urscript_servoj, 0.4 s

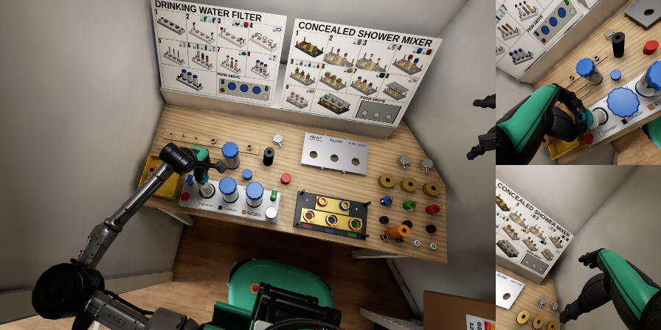R joints -30 138 47 94 94 -53 49, 585 -208 465, 21 0 -98, 98 0 21, 96, tips 15 -12 123, 21 106 124, 4 106 125, -13 107 122, -28 104 102. L joints 105 88 -109 110 81 -69 28, 410 402 181, -34 -2 -94, -94 -7 34, 16, tips 15 -31 124, 24 -62 126, 6 -62 125, -10 -43 57, -22 -42 51. Torso joints 331. Base. Camera 204 191 1023, 30 9 -95, 25 -97 -1
servoj([-0.5274, 2.4097, 0.8284, 1.6486, 1.6435, -0.9229, 0.8493]) # right
rq_move(0) # right
set_thumb([0.015, -0.012, 0.123]) # right
set_index([0.021, 0.106, 0.124]) # right
set_middle([0.004, 0.106, 0.125]) # right
set_ring([-0.013, 0.107, 0.122]) # right
set_little([-0.028, 0.104, 0.102]) # right
servoj([1.8411, 1.5312, -1.8941, 1.9211, 1.4054, -1.2120, 0.4914]) # left
rq_move(213) # left
set_thumb([0.015, -0.031, 0.124]) # left
set_index([0.024, -0.062, 0.126]) # left
set_middle([0.006, -0.062, 0.125]) # left
set_ring([-0.010, -0.043, 0.057]) # left
set_little([-0.022, -0.042, 0.051]) # left
set_torso([0.331])
set_base([0.000, 0.000, 0.0000])

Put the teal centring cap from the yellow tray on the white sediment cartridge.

servoj([1.8273, 1.5308, -1.9015, 1.9223, 1.3974, -1.1912, 0.4970]) # left
rq_move(253) # left
set_thumb([0.016, -0.037, 0.123]) # left
set_index([0.023, -0.059, 0.125]) # left
set_middle([0.006, -0.060, 0.124]) # left
set_ring([-0.010, -0.043, 0.058]) # left
set_little([-0.021, -0.042, 0.052]) # left
set_base([0.000, 0.000, 0.0002])
